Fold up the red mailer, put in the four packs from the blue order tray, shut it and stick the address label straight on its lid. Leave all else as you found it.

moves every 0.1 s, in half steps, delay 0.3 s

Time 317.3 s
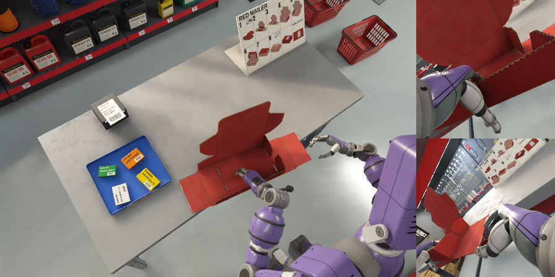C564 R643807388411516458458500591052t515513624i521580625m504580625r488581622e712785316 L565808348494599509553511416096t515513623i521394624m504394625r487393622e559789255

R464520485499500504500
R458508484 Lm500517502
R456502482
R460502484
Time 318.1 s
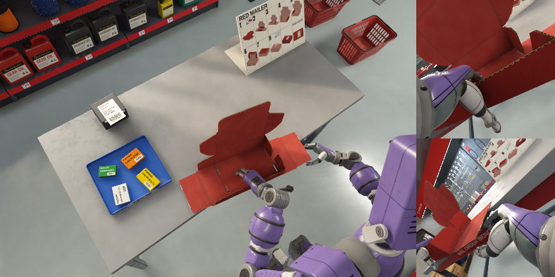C564 R631816382410508458457499590052t515513624i521580625m504580625r488581622e702791314 L565808348494599509553511416096t515512623i521394624m504394625r487393622e560789255

hold
hold
hold
R500500500 Lt501500500
hold
Lm500516503
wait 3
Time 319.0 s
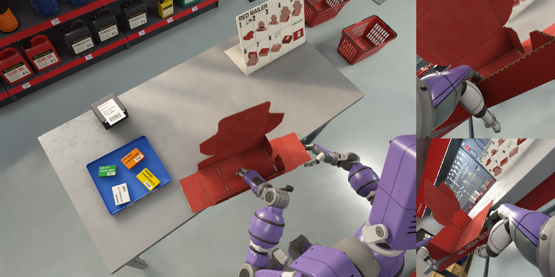C564 R629816381410508458457499590052t515513624i521580625m504580625r488581622e701791313 L565808348494599509553511416096t515512623i521394624m504394625r487393622e559789255

hold
hold
hold
hold
hold
hold
hold
Lm501516502
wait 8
Lt499500500m500516503
hold
hold
hold
R500498500t500494500i500506500m500506500r500506500
R500494498
R501492496
R501490496e516494497 Lt501500500
R501490496500500498500t500499500
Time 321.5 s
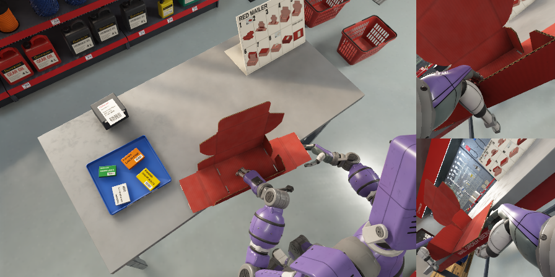C564 R629816381410508458457499590058t515511624i521583625m504584625r488584622e701791313 L565808348494599509553511416096t515512623i521394624m504393625r487393622e560789255

R499490494 Lm500517503
R499490496502498500500
R498490500505498503500
R498490502507500503500
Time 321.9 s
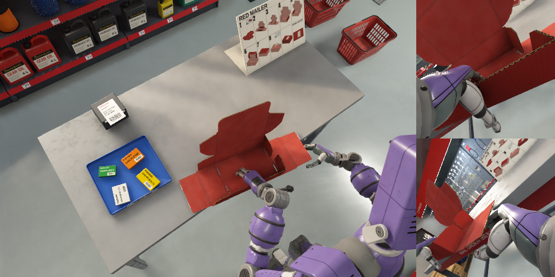C564 R630814380410509458457500591063t515507624i521586625m504586625r488587622e704790312 L565808348494599509553511416096t515512623i521394624m504393625r487393622e560789255

R498488500506500501500i500501501
R500488500506500501500
R500488502505500503500 L503522493
R498490500505498503500
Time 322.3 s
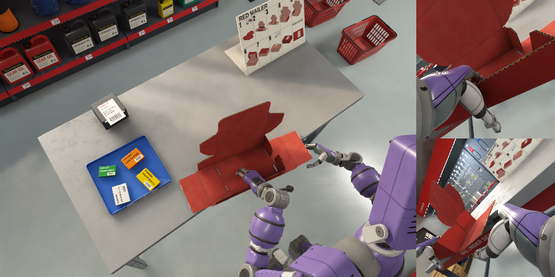C564 R629811380410509457457496590064t515507624i521586625m504586625r488587622e704790311 L565808348494599509553511416096t515512623i521394624m504394625r487393622e560789255

R498488500506498501500
R498488500506500501500 Lm501517502
R498490500507500503500
R496490501507500503500i501499499
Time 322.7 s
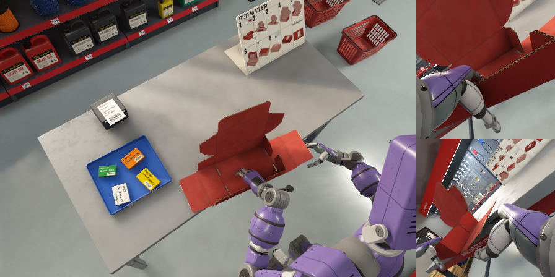C564 R629809380410510457456492590064t515507624i521587626m504586625r488587622e704790311 L565808348494599509553511416096t515512623i521394624m504393625r487393622e559789255

R496488501507498503500
R496488501509498502500
R496488501509498502500 Lt499500500
R496488501509500502500 Lm500517502
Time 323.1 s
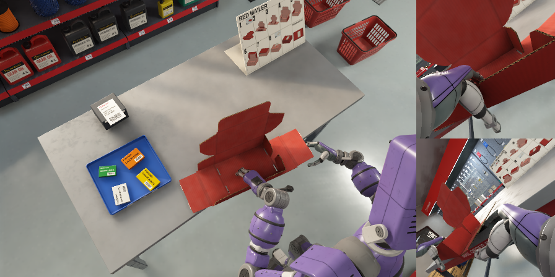C564 R629806380410511458456487589064t515507624i521586625m504586625r488587622e704790310 L565808348494599509553511416096t515512623i521394624m504394625r487393622e559789255

R496488501509500502500
R496488501509500502500
R496488501511498504500
R494488501511498504500i500501501
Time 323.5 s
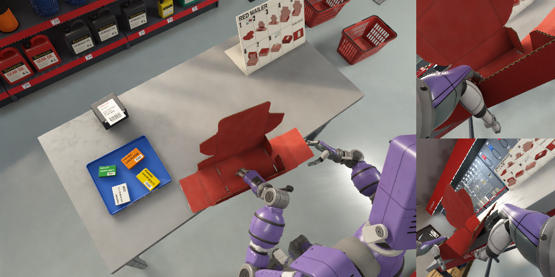C564 R628804380410512457456481588064t515507624i521586625m504586625r488587622e703790311 L565808348494599509553511416096t515513623i521394624m504394625r487393622e559789255

R494490499511498502500
R494490499511498502500
R494490499509498504500 Lt501500500
R494488499511498504500
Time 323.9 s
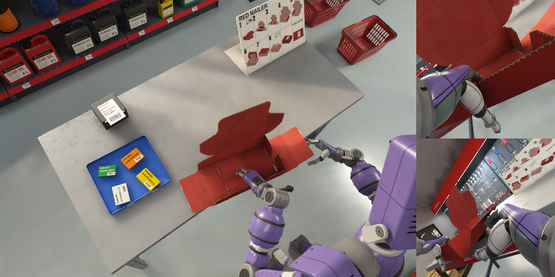C564 R628801380410513458456473585064t515507624i521586625m504586625r488587622e702791311 L565808348494599509553511416096t515512623i521394624m504394625r487393622e559789255

R492490500511498502500
R492490500513498502500
R492490500513498504500 Lt500499500
R492490500513498504500i501501499
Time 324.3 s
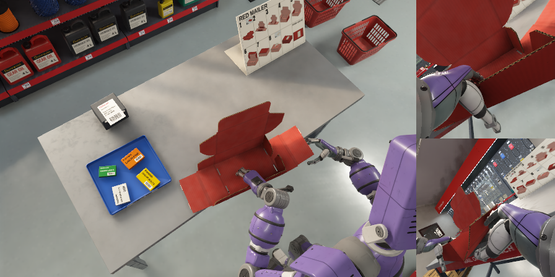C564 R627799379411514457455466583064t515507624i521586626m504586625r488587622e700791311 L565808348494599509553511416096t515512623i521394624m504393625r487393622e559789255

R492492500511498504500
R492492500511498502500
R490492500513498502500
R490490500513498504500
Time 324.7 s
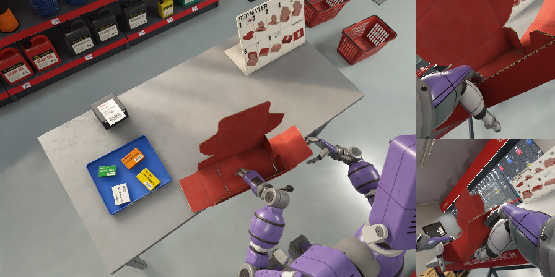C564 R625797379411516458455458579064t515507624i521586625m504586625r488587622e699792312 L565808348494599509553511416096t516512623i521394624m504393625r487393622e559789255

R490490500513498504500 Lt499499500
R490492500511498504500i501501501
R490492500511496502500 Lm500518503
R490492500513496502500 Lt500499500
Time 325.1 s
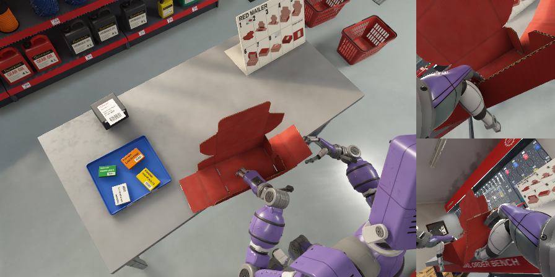C564 R623795379411518458455450574064t515507624i521586625m504586625r488587622e697792313 L565808348494599509553510416096t516512623i521394624m504393625r487393622e559789255

R490492500513498502500 Lt500498500
R490492500511498502500 Lt501497500
R490492500511498502500
R490492500513498502500
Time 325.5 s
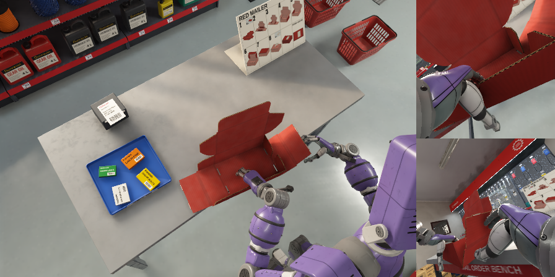C564 R621793379412520458454443568064t515507624i522586626m504586625r488587622e695793315 L565808348494599509553510416096t515510623i521394624m504393625r487393622e559789255

R490492500513496502500i500501499
R490492500511496502500
R490494500511498502500
R489494498511498502500i500502500
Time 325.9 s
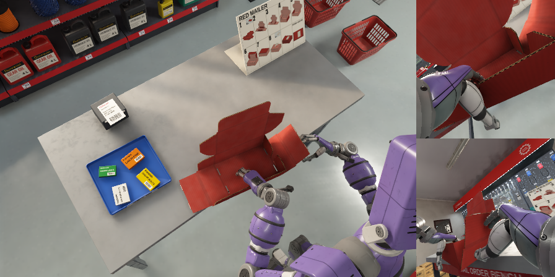C564 R620792379412522458454436562064t515507624i522586626m504586625r488587622e693793316 L565808348494599509553510416096t516508623i521394624m504393625r487393622e559789255

R487492498511496502500
R487494498511496502500
R487496498512498500500 Lm500518502
R487496498512498500500
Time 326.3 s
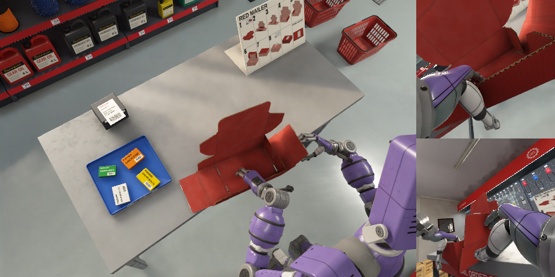C564 R618790378412524458454431556064t515507624i521587625m504586625r488587622e692793317 L565808348494599509553511416096t516508623i521394624m504393625r487393622e559789255

R487494498511498502500
R487494498511496502500i500500501 Lm501518502
R487494498510496500500
R488496500510496500500
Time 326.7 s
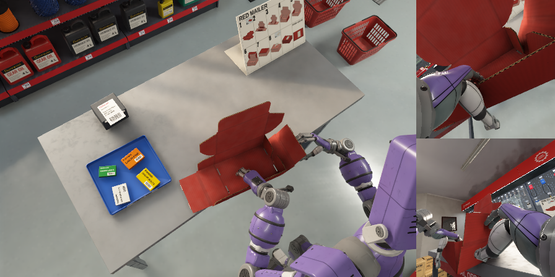C564 R615789378413527459454426549065t515507624i521587625m504586625r488587622e690794319 L565808348494599509553511416096t516508623i521394624m504393625r487393622e559789255

R488496500512496500500
R487496498512496500500
R487496498510498500500
R487496498510498500500i500499499
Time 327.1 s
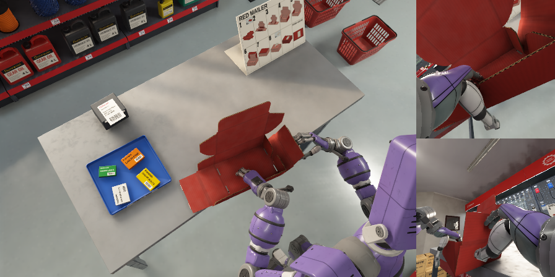C564 R613788378414530459453422542064t515507624i521587626m504586625r488587622e689794321 L565808348494599509553511416096t516508623i521394624m504394625r487393622e559789255

R487496498512496500500
R488496500512496500500 Lm500518502
R488496500510496500500
R488496500512496500500
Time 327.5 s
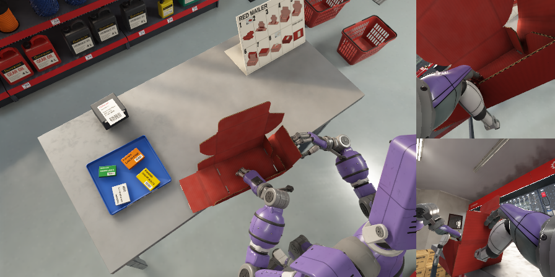C564 R611787377415533460453419534064t515507624i521586625m504586625r488587622e687794322 L565808348494599509553511416096t516508623i521394624m504394625r487393622e559789255

R487496498512496500500
R487496498512496500500i500501500
R486496501512494498500
R486494501512494498500
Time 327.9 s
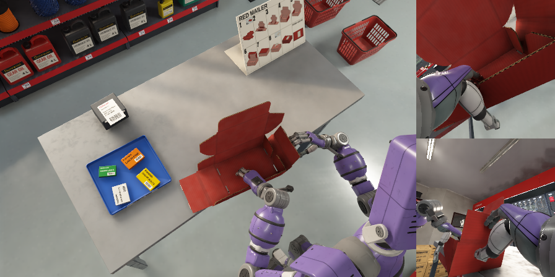C564 R609786377416536460452416526064t515507624i521586625m504586625r488587622e686793325 L565808348494599509553511416096t516508623i521394624m504394625r487393622e559789255

R488494500512496500500i500501501
R487496498514496499500
R487498498514494499500
R488498500514494499500i500501500
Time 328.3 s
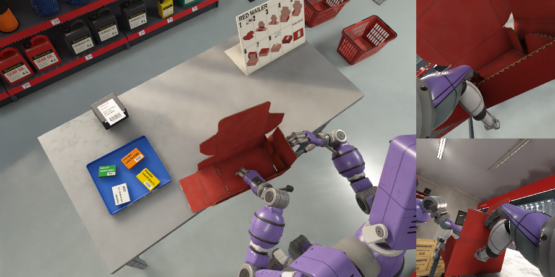C564 R606785377417540460450415517064t515507624i521586625m504586625r488587622e684793328 L565808348494599509553510416096t516508623i521394624m504394625r487393622e559789255

R488498500512494500500 Lm500517502
R486498501512494500500
R488498500512494500500
R492500500
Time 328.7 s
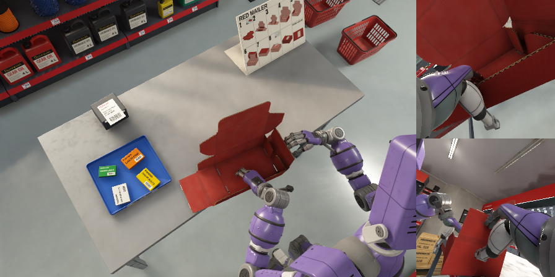C564 R604785377419544462450414506064t515507624i521587626m504586625r488587622e683792331 L565808348494599509553510416096t516508623i521394624m504394625r487393622e559789255

R496500501i501500499
hold
hold
hold
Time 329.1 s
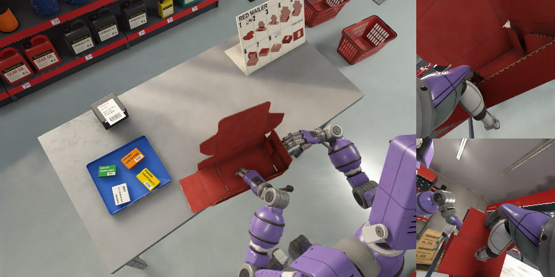C564 R602784377420547462450413499064t515507624i521587626m504586625r488587622e682791333 L565808348494599509553510416096t516508623i521394624m504394625r487393622e559789255

hold
hold
Ri500500501
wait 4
Ri499500500
hold
hold
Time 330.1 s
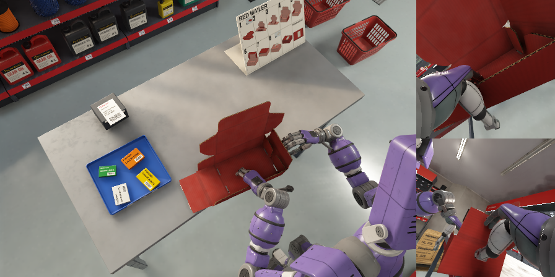C564 R602784377420547462450413499064t515507624i520586626m504586625r488587622e682791333 L565808348494599509553510416096t516508623i521394624m504393625r487393622e559789255

Lm501517503
hold
hold
hold
Ri501501499
hold
hold
Lm500518502
hold
hold
Ri500500501
hold
Lt499500500
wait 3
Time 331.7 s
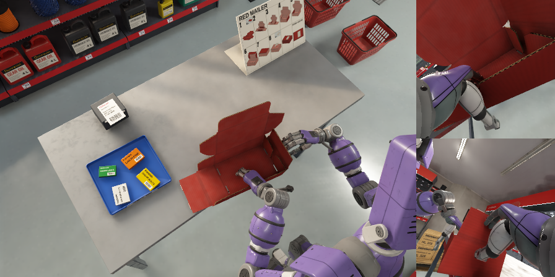C564 R602784377420547462450413499064t515507624i521587626m504586625r488587622e682791333 L565808348494599509553510416096t515508623i521394624m504394625r487393622e559789255

hold
Lt501500500
Ri499500500
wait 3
Ri500500499
hold
hold
Ri501501500
hold
hold
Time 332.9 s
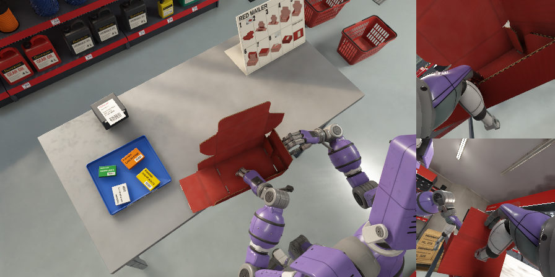C564 R602784377420547462450413499064t515507624i520586625m504586625r488587622e682791333 L565808348494599509553510416096t516508623i521394624m504394625r487393622e559789255

hold
Ri500500501
R498500500502500500500
R494498501506498499500
R490496502510496498500
R486496501512494498500
R486496501512494498500i500501500
R486496501512494500500 Lt499500500
R488496500512494500500 Lm500517502
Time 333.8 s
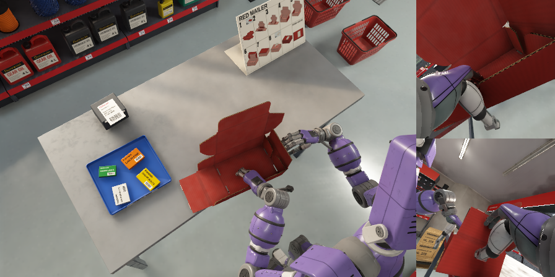C564 R601784377421549463449414495064t515507624i521586626m504586625r488587622e681791334 L565808348494599509553510416096t516508623i521394624m504394625r487393622e559789255

R486496501512494498500
R486498501511494494500i500501499
R487498498511496492500
R487498496511498492500
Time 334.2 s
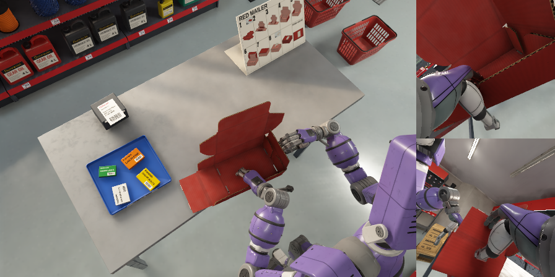C564 R599783377423552464449415485064t515507624i521586626m504586625r488587622e679790338 L565808348494599509553510416096t515508623i521394624m504394625r487393622e559789255

R487500495510498490500i499501500 Lt501500500m501517503
R485500495510498488500i500502500
R485500495507498486500
R485498495507500484500
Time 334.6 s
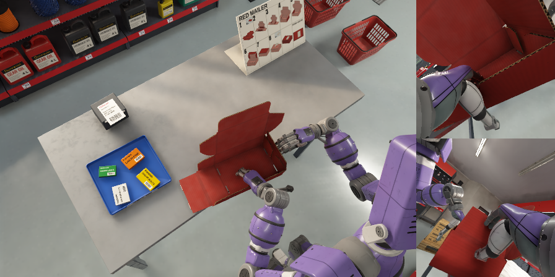C564 R596783377427559466446419476064t515507624i521586625m504586625r488587622e679788341 L565808348494599509553510416096t515508623i521394624m504394625r487393622e559789255

R485500495507500484500m499501500
R485502495507500484500i500501501
R485502495507500484500
R487502495507500484500m500502500
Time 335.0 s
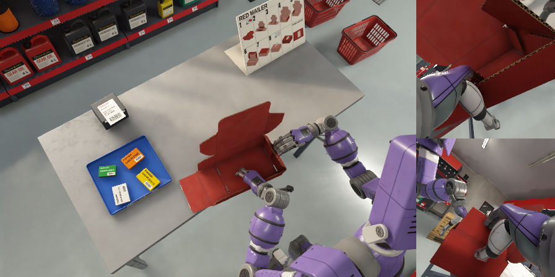C564 R594783376433568469439426471064t515507624i521587625m504586625r488587622e679787343 L565808348494599509553510416096t516508623i521394624m504393625r487393622e559789255

R487504495507500484500m500501500 Lm500517502
R487506495507500484500
R487506496507502486500m500499500
R487508496507502486500
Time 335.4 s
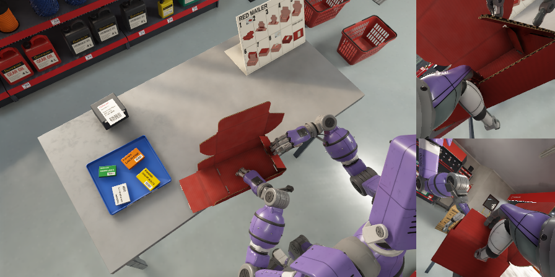C564 R592783374441576473431435467064t515507624i521586626m504587625r488587622e679786346 L565808348494599509553510416096t516508623i521394624m504393625r487393622e559789255

R489508496505500487500i500502499 Lt499500500
R489510496505500485500
R489510498507500484500i500500499
R491510498507500484500i500499500
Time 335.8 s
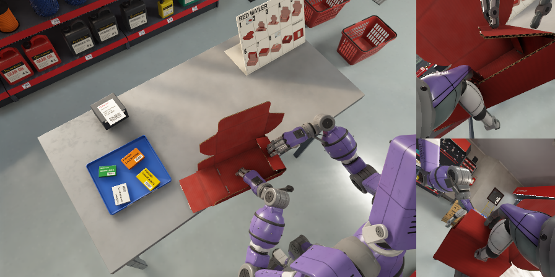C564 R590785374449583477425444465064t515507624i521587626m504587625r488587622e678784348 L565808348494599509553510416096t516508623i521394624m504394625r487393622e559789255

R491510498507500484500m501501501
R491510498507500484500
R493512497507500484500
R493512497507500484500 Lt501500500
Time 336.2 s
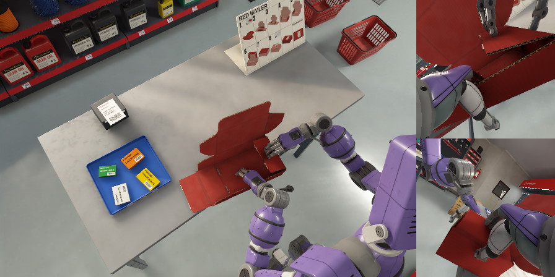C564 R588786373458589481420454462064t515507624i521587625m504586625r488587622e677783351 L565808348494599509553510416096t515508623i521394624m504394625r487393622e559789255

R493512497507500484500m500501500
R494512499505500487500
R494512499506500489500
R496514499505500487500m499501500
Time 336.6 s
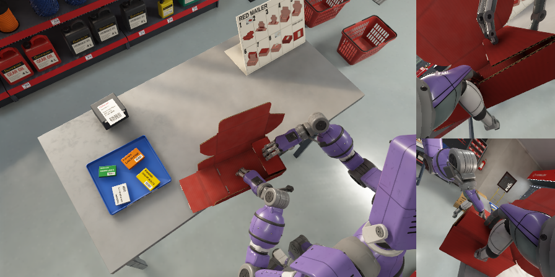C564 R587789372469594486415466460064t515507624i521587625m504586626r488587622e676781353 L565808348494599509553510416096t515508623i521394624m504394625r487393622e559789255

R496514499505500487500
R494514499506500489500
R494514499504500489500m500500501
R496514501504500489500
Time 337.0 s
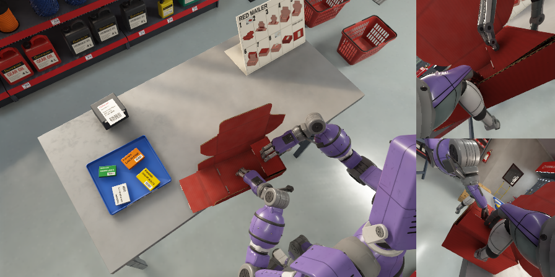C564 R587791372478597490412476459065t515507624i521587625m504587625r488587622e674780355 L565808348494599509553510416096t516508623i521394624m504394625r487393622e559789255

R498514500504500491500m500499501 Lt499500500
R498508500503500493500
hold
Rm500499500
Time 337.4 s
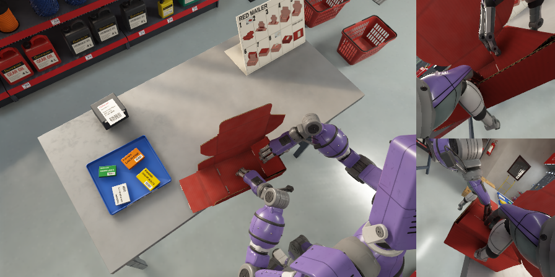C564 R586793372485599494411484458065t515507624i521587625m504588625r488587622e672779356 L565808348494599509553510416096t516508623i521394624m504394625r487393622e559789255

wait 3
Rm500498499
hold
Lt501500500
hold
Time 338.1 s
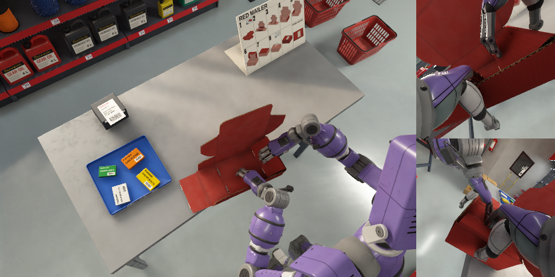C564 R586794372488599495410487458065t515507624i521587625m504587626r488587622e672778357 L565808348494599509553510416096t515508623i521394624m504394625r487393622e559789255

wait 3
Rm501499501
hold
Lt499500500
hold
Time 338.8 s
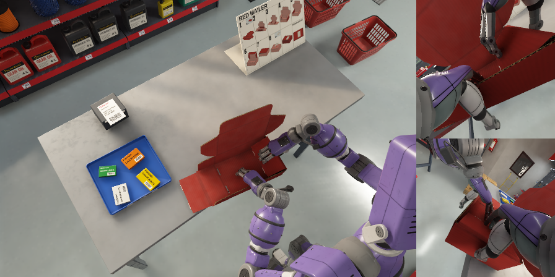C564 R586794372488599495410487458064t515507624i521587625m504586625r488587622e672778357 L565808348494599509553510416096t516508623i521394624m504394625r487393622e559789255

hold
hold
hold
hold
Rm499500500
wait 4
Rm500499499
Lt501500500
hold
hold
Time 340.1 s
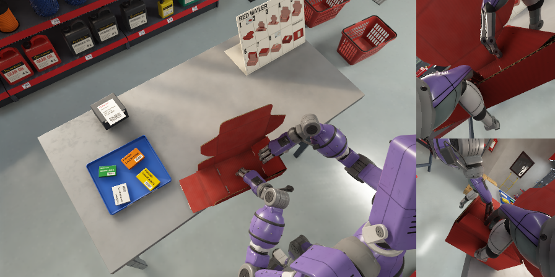C564 R586794372488599495410487458065t515507624i521587625m504587626r488587622e672778357 L565808348494599509553510416096t515508623i521394624m504394625r487393622e559789255

hold
hold
Rm500500501
Lt499500500
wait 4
Rm501499500 Lm500516502
hold
hold
Rm500499500
hold
hold
R500504502
R500510502
R502512502
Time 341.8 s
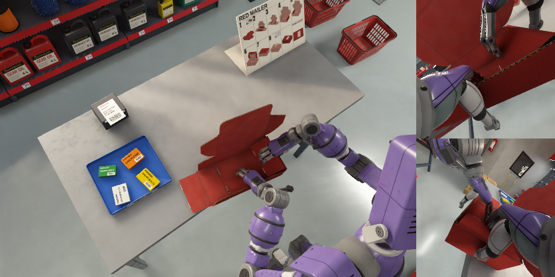C564 R586794372488599495410487458065t515507624i521587625m504587625r488587622e672778357 L565808348494599509553510416096t515508623i521394624m504394625r487393622e559789255

R504514501498500500500
R504512501
R504514501m500499500
R503512504
